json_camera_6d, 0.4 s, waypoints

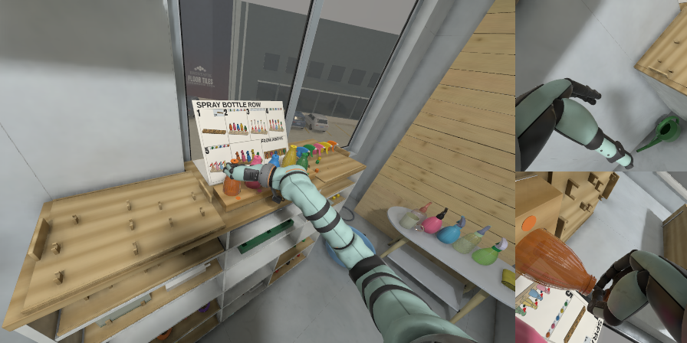R -77 -18 528, -48 -37 80, -87 6 -49, 0, tips 15 30 90, 16 45 93, 5 36 57. L -463 38 -38, -15 82 55, 50 54 -68, 81, tips 13 10 103, 18 -89 104, 3 -90 105. Base. Head -31 19. Camera 415, 15 -83 -54
{"right": {"position": [-0.077, -0.018, 0.528], "rotation": [-0.137, 0.928, 0.347, -0.867, 0.057, -0.495], "gripper": 0.000, "thumb": [0.015, 0.030, 0.090], "index": [0.016, 0.045, 0.093], "middle": [0.005, 0.036, 0.057]}, "left": {"position": [-0.463, 0.038, -0.038], "rotation": [0.854, -0.169, 0.492, 0.498, 0.540, -0.679], "gripper": 0.081, "thumb": [0.013, 0.010, 0.103], "index": [0.018, -0.089, 0.104], "middle": [0.003, -0.090, 0.105]}, "base": [0.000, 0.000, 0.000], "head": [-0.548, 0.337]}

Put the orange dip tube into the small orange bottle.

{"right": {"position": [-0.077, -0.018, 0.528], "rotation": [-0.135, 0.929, 0.345, -0.867, 0.058, -0.495], "gripper": 0.005, "thumb": [0.015, 0.025, 0.090], "index": [0.015, 0.051, 0.092], "middle": [0.005, 0.036, 0.057]}, "left": {"position": [-0.464, 0.039, -0.037], "rotation": [0.854, -0.172, 0.491, 0.499, 0.538, -0.679], "gripper": 0.081, "thumb": [0.013, 0.010, 0.103], "index": [0.018, -0.089, 0.104], "middle": [0.003, -0.090, 0.105]}, "base": [0.000, 0.000, 0.000], "head": [-0.544, 0.337]}
